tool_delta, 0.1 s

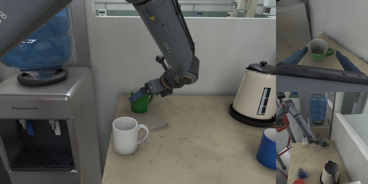R 34 366 746, -45 65 62, 82 1 58, 128. Camera 439, 0 42 91, 100 -1 0

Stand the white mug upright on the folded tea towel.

R506500468500500500501
